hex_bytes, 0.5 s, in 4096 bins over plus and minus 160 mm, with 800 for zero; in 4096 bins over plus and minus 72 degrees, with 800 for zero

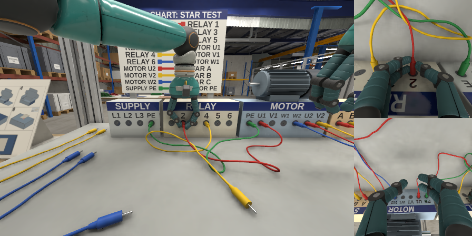R 310 35 241, 1 97 23, -100 1 0, 22, tips 0 -20 146, 12 19 147, -12 19 147. L 21 124 400, 0 100 9, -100 -1 4, 5, tips 0 12 145, 12 -10 146, -12 -11 146. Base. Head 0 15. Camera 184, 0 25 97, 100 0 0

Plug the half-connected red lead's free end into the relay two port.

800800800800800800D3380080080080080080080080080086D7FD7F1800800800EDB80097D8B18006B587F8006C1875800800800800800
